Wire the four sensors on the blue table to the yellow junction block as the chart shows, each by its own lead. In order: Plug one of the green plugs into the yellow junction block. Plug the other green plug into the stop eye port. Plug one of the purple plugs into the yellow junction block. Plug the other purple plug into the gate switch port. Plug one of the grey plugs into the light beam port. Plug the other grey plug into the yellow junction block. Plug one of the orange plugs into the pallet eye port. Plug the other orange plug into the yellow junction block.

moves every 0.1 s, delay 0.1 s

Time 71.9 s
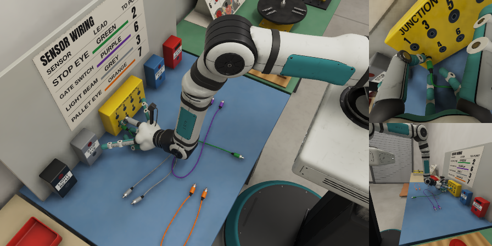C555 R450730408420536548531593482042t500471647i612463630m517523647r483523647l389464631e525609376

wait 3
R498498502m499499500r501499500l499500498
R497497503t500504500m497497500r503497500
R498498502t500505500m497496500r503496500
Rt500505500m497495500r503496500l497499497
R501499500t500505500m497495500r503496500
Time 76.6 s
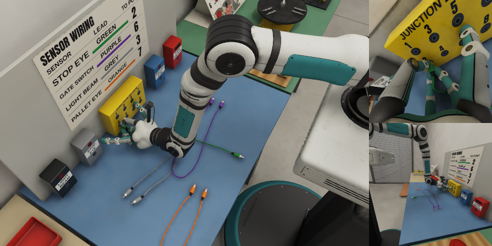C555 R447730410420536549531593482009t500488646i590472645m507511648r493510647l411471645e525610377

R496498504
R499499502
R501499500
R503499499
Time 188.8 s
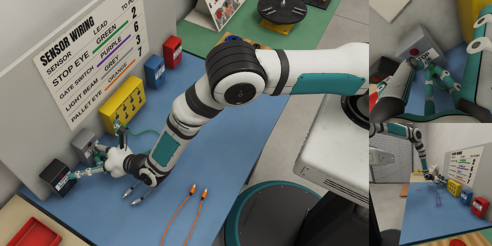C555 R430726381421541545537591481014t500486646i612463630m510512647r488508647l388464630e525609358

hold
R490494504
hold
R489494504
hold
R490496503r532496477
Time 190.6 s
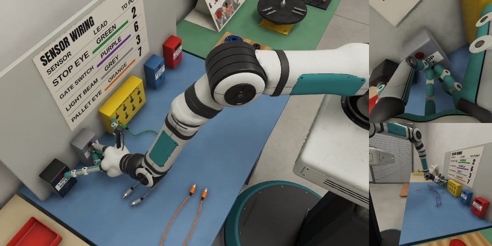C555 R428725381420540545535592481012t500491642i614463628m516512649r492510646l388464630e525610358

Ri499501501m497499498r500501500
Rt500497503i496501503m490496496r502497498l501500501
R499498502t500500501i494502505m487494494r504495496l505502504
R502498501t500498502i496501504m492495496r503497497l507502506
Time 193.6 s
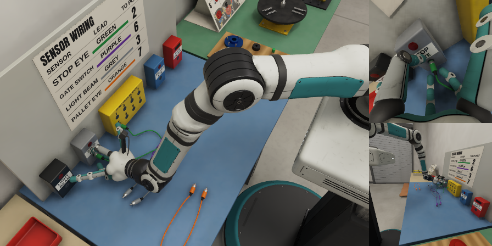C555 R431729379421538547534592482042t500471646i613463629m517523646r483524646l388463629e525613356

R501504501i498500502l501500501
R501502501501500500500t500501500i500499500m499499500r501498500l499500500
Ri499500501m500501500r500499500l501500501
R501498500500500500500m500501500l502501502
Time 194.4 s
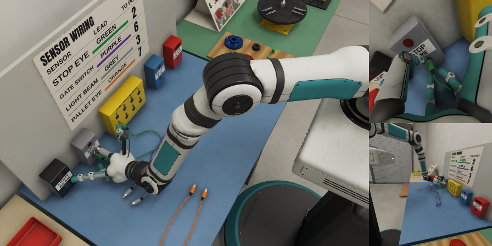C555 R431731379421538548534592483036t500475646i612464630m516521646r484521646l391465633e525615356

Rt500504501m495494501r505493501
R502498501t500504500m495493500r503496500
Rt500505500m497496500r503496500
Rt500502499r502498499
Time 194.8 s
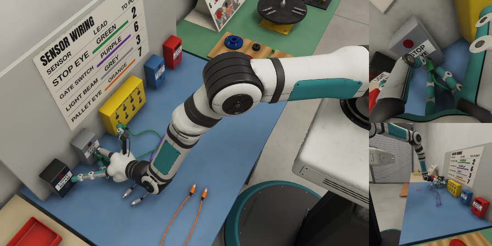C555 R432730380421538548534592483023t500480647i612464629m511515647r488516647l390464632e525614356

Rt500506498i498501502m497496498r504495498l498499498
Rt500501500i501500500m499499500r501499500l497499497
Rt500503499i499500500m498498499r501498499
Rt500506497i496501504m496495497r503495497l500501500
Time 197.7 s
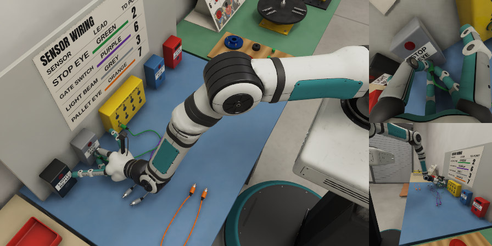C555 R430730380421538548534592483010t500489645i589471645m508511646r493511646l405469643e525615356

R494497505
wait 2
R495498504
R494498505
R493498505
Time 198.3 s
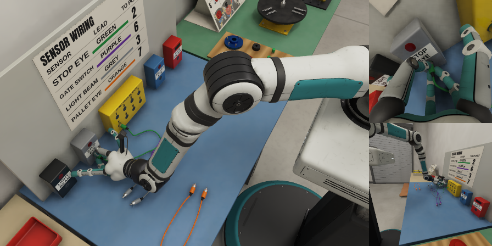C555 R430729380421538548534592483010t500490643i589471645m508512646r492511646l405469643e525615357

R493498505
hold
hold
R495499503
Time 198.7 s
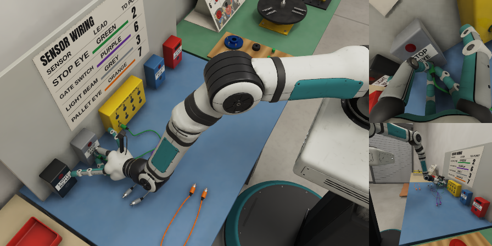C555 R429729380421538547534592483009t500491643i589471645m508513646r492511646l404470643e525615357

R498499502
R500500501
R502500501
R503500500
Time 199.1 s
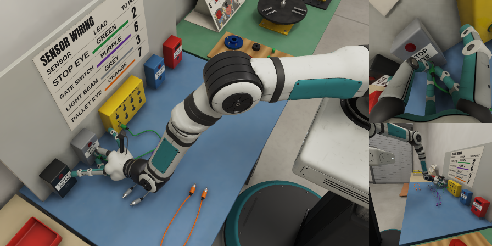C555 R430729380420538548534593483010t500490644i589471645m508512646r492511646l405470643e525615357

R504501500
hold
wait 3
R504501499
hold
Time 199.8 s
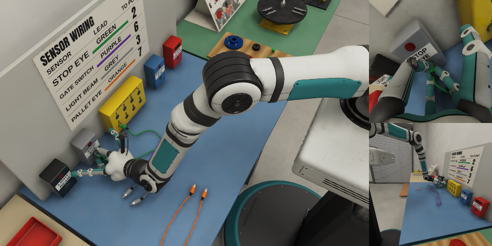C555 R430730380420537548533593483010t500490644i589471645m509512646r492510646l405469643e525615356

hold
R503500500l496498497
R502499501t500507496i506498497m493491494r506493494
Rt500497500i513496493m499499498r501500498l491497493
R503499500t500494502i518494489m501501500r499502500l486495489
R504499499t500490503m503504500r497506501
R504498499t500493503i511496491r498504501l488496491
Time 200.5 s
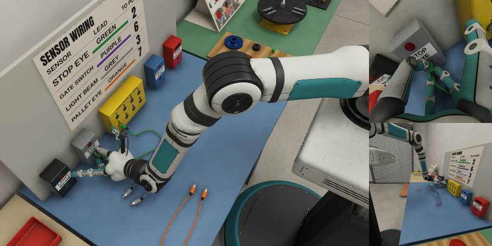C555 R431730380421538548534593483016t500484646i605466636m510513646r490513646l398467638e525614356

R504498498t500493501i508497493m504506500r496506500
R504498498t500494500m504506500r496506500
R503498499t500492499m506508500r495507500l495499495
Rt500494500m505508500
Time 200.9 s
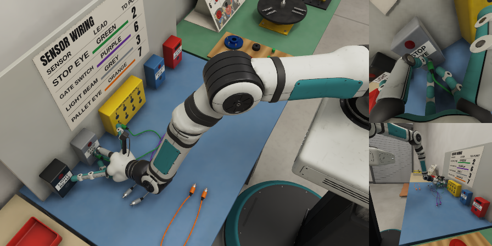C555 R432729379421538548534592483032t500475647i612463629m514519646r486519646l390464632e525614356

Rm504507500
Rm503505500
R502498500t500499500m502504500r499501500
R502495500r499501500
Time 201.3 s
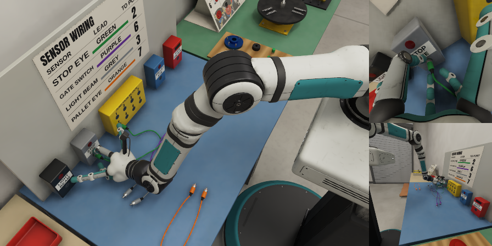C555 R432729379421538548534592483042t500472647i613463629m518525646r484522647l387464629e525613356

R502492500499500500500m501501501
R503486499499499499500m500500501
R505480498498499498500m499498501
R509474496498499497500m498497500
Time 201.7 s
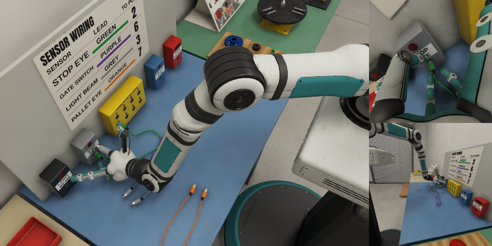C555 R433724379421540546535592482044t500471647i613463629m519526647r483523647l387464629e526607356

R513471495497499496500
R518472494497500495500
R523476493498502495500
R527480494498504494500
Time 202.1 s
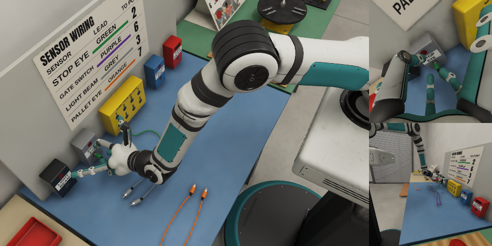C555 R440713376424547545541588478042t500471647i613463629m517524647r483523647l387464629e530592355

R528482496497505494500
R529484501497507494500
R529486505497509495500
R528490511496512496500
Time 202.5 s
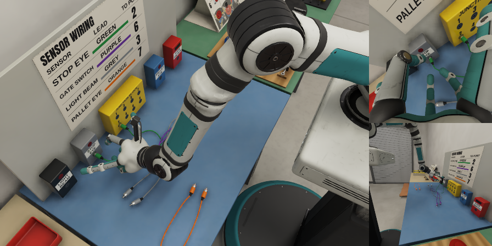C555 R452707376432555549546584470042t500471647i613463629m517524647r483523647l387464629e536580353

R527494517496514498500
R527496520497516499500
R527497521497517499500
R525496520497517499500
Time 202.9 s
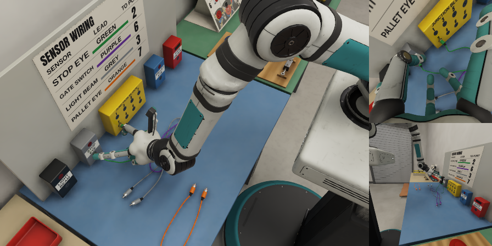C555 R463706384446559560540581456042t500471647i613463629m517524647r483523647l387464629e539575354

R524496521498517499500
R524497520498517499500
R523498519498517500500
R523499519498517500500
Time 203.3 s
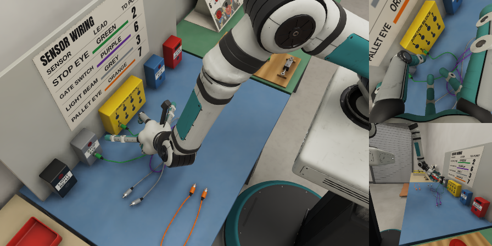C555 R472705392460562568530579446042t500471647i613463629m517524647r483523647l387464629e540573357

R524499519498517500500
R524498519499517500500
R523498520499517500500
R522498520499516500500
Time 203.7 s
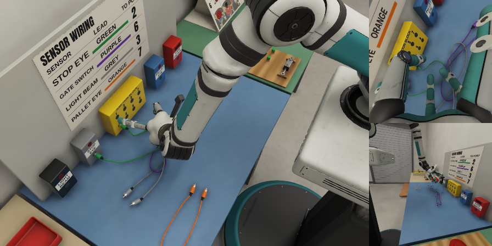C555 R484705401480564575513577438042t500471647i613463629m517524647r483523647l387464629e540573360

R523499519498516500500
R523500519499517500500
R522501519499517500500
R520502521500517500500
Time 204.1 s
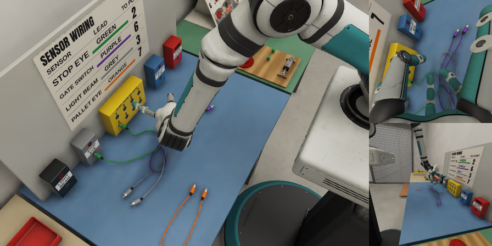C555 R493705410498565576497576435042t500471647i613463629m517524647r483523647l387464629e539573364

R518503522500517500500
R516504523500517500500
R515505524500517500500
R515508523500517500500
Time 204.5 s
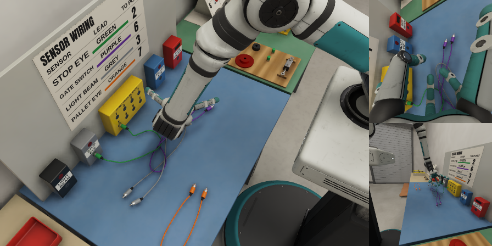C555 R500707418515565574483576437042t500471647i613463629m517524647r483523647l387464629e537576371

R515509521500517500500
R515509520501516500500
R514509521501516500500
R513512521500517500500
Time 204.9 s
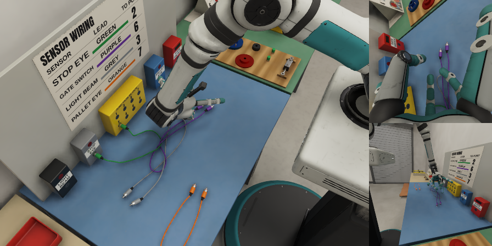C555 R507712428535565568467576445042t500471647i613463629m517524647r483523647l387464629e534582379

R512513521500517500500
R512515519500516499500
R513516517500516499500
R512519514499516499500
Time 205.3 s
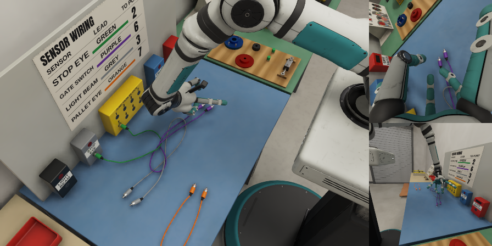C555 R511717435549564558456577453042t500471647i613463629m517524647r483523647l387464629e532591388

R510522511499515500500
R508522508499512499500
R506519505499509499500
R504513502499505500500
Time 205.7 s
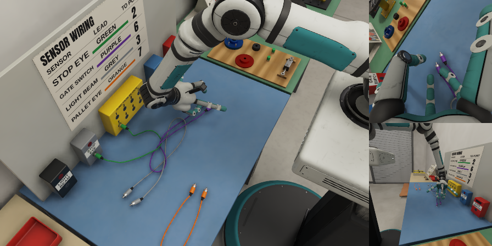C555 R515726439561564546449577462042t500471647i613463629m517524647r483523647l387464629e530602394

R503507501500503500500
R503503500
hold
hold
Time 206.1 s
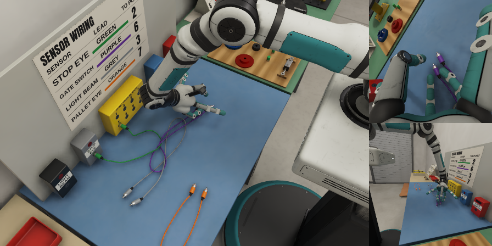C555 R516730439563564544447577464042t500471647i613463629m517524647r483523647l387464629e530604395

hold
R501503502
R500507503
R501510502
R501510501t500502500m499498500r501499500
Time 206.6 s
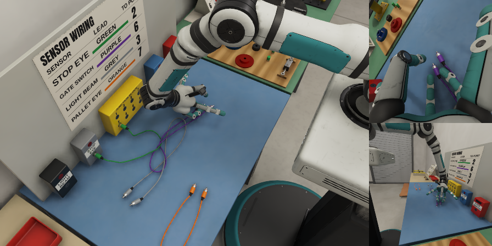C555 R516732440563564544447577464042t500471647i613463629m517524647r483523647l387464629e529607395

R501507501t500502499i500500501m499498499r501498499l500500501
R502504501t500506498i496501504m497495498r503495498l502500502
R502503500t500510496i494502505m494494497r506493497l505501505
Ri493503506l506502505
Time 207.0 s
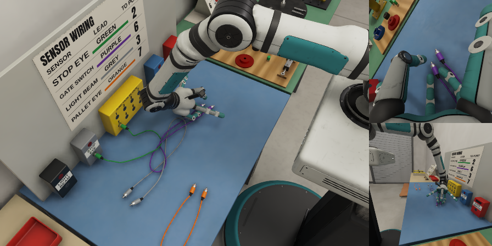C555 R516735440563564544447577464031t500477645i610464632m515518645r486518645l389464630e529609395

R502502500500499500500t500508496i494502505m495495497r505495497l506502505
Rt500506498i494502505m495495498r504495498l506502505
Rt500502500i494502505m497498499r503497499l506502505
R501500500t500502500i494502504m496498499r504497499l506502505
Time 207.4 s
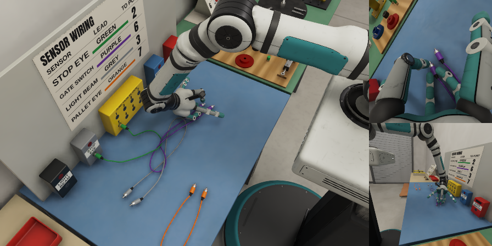C555 R516735440563564544448577463019t500485641i604466637m512514643r488514643l395466636e529610395

R501500500t500503499i495502504m495497498r505497498l506502504
Rm495497498r505496498
Rt500503499i496501502m495497498r505497498
Ri500499500l504501502
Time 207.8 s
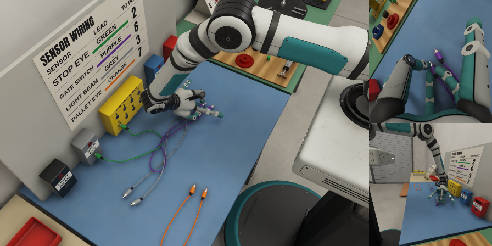C555 R516736440563564544448577463014t500488641i598468641m512512643r488511643l402468641e529610395

Rt500502500i501499499m494497498r506498498l505502503
Rr506497498l505502503
Rl504502502
Rt500501500m494497498l503501501
